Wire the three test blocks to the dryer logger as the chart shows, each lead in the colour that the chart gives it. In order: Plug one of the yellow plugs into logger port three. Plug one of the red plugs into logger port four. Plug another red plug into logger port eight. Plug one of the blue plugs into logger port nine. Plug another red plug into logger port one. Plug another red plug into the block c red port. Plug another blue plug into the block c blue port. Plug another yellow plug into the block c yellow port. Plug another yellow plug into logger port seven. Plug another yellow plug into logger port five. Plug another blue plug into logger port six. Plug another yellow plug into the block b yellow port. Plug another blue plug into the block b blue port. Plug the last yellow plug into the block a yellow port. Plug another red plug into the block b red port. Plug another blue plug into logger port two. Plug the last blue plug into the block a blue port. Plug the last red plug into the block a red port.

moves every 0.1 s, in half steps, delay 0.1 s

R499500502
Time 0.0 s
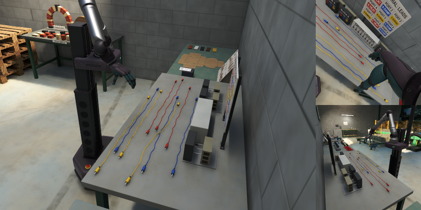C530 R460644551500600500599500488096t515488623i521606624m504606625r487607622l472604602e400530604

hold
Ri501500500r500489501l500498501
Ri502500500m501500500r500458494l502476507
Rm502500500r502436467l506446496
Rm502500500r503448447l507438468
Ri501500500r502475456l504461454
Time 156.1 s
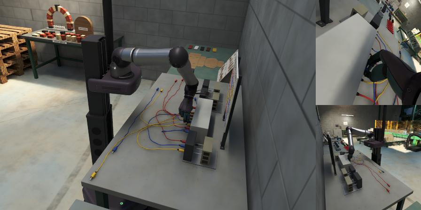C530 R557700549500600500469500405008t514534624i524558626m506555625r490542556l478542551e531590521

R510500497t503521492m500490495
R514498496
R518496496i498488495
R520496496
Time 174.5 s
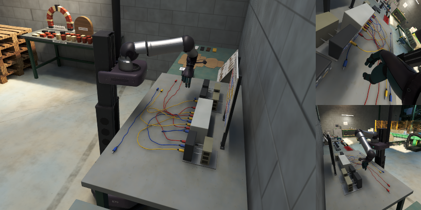C530 R570686653500600500469500405024t515528624i524566625m506567625r490540566l479539560e551595606

B503521500
hold
hold
R497496497
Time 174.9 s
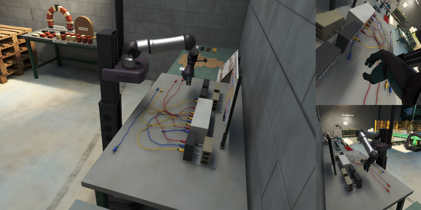C530 R571686657500600500469500405024t515528624i524566625m506567625r490540566l479539560e552595610

hold
hold
hold
hold
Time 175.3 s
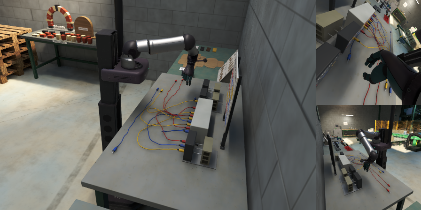C530 R571686658500600500469500405024t515528624i524566625m506567625r490540566l479539560e552595611

hold
R498502480
R501508460498500499500
R505516436488504492500
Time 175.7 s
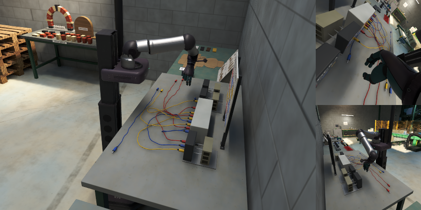C530 R571687655500600500469500405024t515528624i524566625m506567625r490540566l479539560e552595609

R510524423475508485500
R516532423459514473500
R525540433448518467500e494526572
R535546447445520464500e488538595
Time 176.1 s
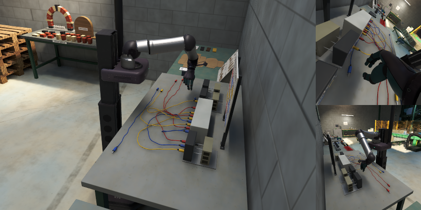C530 R575692642511597479461485409024t515528624i524566625m506567625r490540566l479539560e552596612

R543548460452516467500e484548602
R546542471468510476500e487552576
R543536479e492548548
R528522486
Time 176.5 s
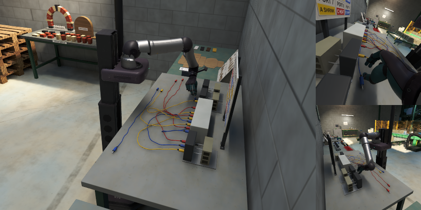C530 R583699636523588458452472417024t515528624i524566625m506567625r490540566l479539560e550604625

R513512494499500497500
hold
hold
hold
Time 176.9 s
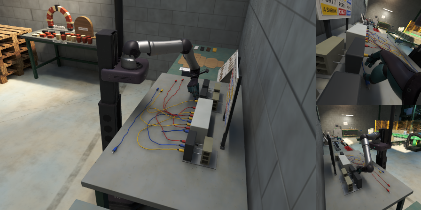C530 R585701635524587457451472417024t515528624i524566625m506567625r490540566l479539560e550606626

R501510496
R504522495
R503532497
R501532498
R498524499
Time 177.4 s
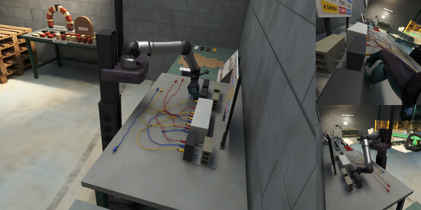C530 R586705635524587457451472417024t515528624i524566625m506567625r490540566l479539560e549610627

R496516499
R485508501
R470502507
R456500510
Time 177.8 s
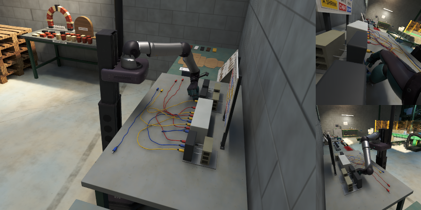C530 R585708635524587457451472417024t515528624i524566625m506567625r490540566l479539560e549612628

R449498512
R447498513
R445498513
R447498513
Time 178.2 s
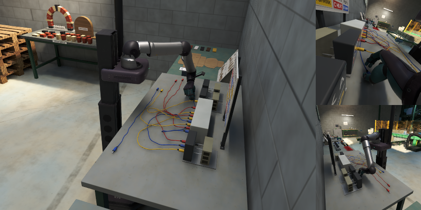C530 R577708637524587457452472417024t515528624i524566625m506567625r490540566l479539560e549609628

R454498512
R473490505
R489482501
R499470497
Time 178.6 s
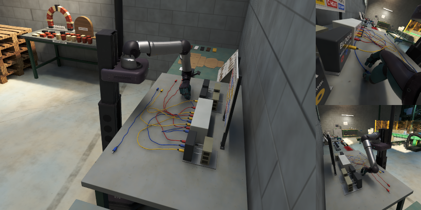C530 R570707639524587457452472417024t515528624i524566625m506567625r490540566l479539560e549607629

R501462496499494502500
R499466497495474502500
R497474497492454506500
R494482498489438509500
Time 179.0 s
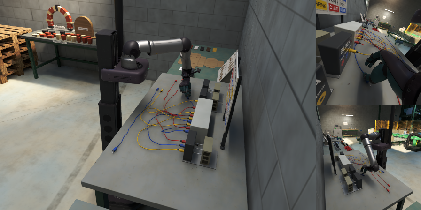C530 R571702639526587458459471414024t515528624i524566625m506567625r490540566l479539560e549602629

R494484498486430510500
R494486498485426512500
R495488496487424513500
R497488497488424515500
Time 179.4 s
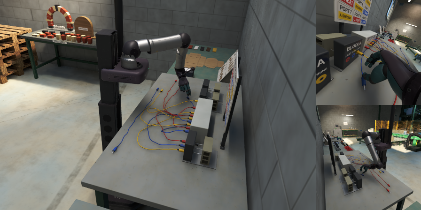C530 R571700639536586463493463407024t515528624i524566625m506567625r490540566l479539560e547597631

R497490497490424518500
R498492499489426519500
R498494499491426520500
R500498500492426523500
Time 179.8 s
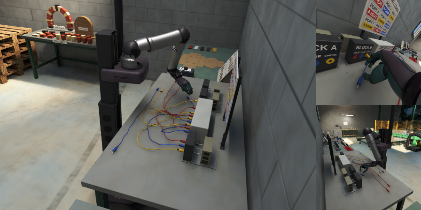C530 R571698640541588477542459419024t515528624i524566625m506567625r490540566l479539560e545587632

R499502497492426525500
R501504498492428525500
R500504500493428527500
R503506499494428530500
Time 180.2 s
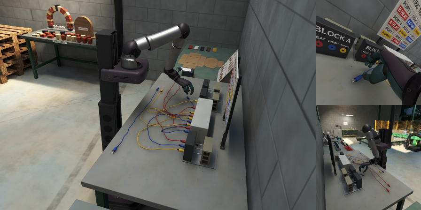C530 R571699640535593489578464448024t515528624i524566625m506567625r490540566l479539560e544579628

R501506498495428532500
R503506499495430532500
R503506499497432533500
R504506501497436533500
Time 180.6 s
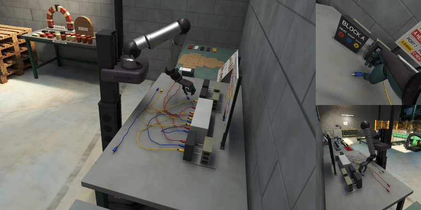C530 R571701641522598497596478482024t515528624i524566625m506566625r490540566l479539560e543572621

R503506499498442531500
R502506501498456525500
R503504499500470519500
R503502499501484511500
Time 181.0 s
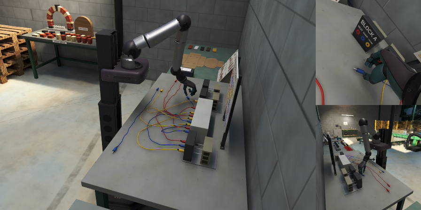C530 R571702641503600500598497518024t515528624i524566625m506566625r490540566l479539560e542566611

R501498498501492504500
hold
R498498499
hold
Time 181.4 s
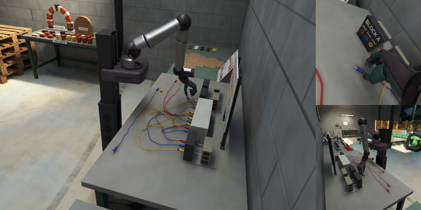C530 R572702641500600500597500524024t515528624i524566625m506566625r490540566l479539560e542566610

hold
R497514497501498498500
R496528494501496498500
R496536494
R498534495
